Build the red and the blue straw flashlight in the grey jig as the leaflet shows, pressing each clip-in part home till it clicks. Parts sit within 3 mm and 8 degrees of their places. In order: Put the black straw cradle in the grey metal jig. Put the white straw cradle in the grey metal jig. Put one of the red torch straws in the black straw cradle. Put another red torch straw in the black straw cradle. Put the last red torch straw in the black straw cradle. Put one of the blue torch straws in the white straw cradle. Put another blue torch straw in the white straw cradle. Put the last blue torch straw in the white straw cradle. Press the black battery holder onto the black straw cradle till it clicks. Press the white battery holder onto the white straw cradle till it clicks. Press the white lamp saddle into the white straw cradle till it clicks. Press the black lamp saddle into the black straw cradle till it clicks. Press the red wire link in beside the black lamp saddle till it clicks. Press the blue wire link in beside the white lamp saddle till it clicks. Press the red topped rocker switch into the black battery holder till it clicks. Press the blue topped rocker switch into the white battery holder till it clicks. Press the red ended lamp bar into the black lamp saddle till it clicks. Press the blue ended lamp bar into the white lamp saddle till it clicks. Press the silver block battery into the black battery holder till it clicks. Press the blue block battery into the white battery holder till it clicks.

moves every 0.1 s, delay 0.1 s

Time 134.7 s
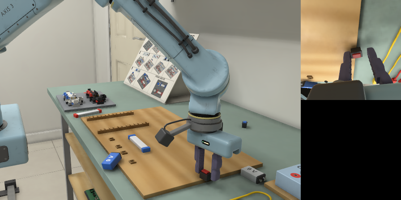C516 R528578391500600499565499424030e464477400

R500500500500500500470
hold
hold
hold
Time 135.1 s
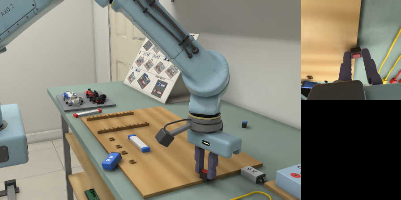C516 R528578391500600499565499424020e464477400

hold
hold
R500493501
R499485502
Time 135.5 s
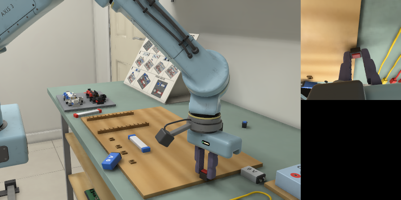C516 R528578391500600499565500424020e464477400

R497478506
R493477514500501500500
R486480530
R478485544500502500500
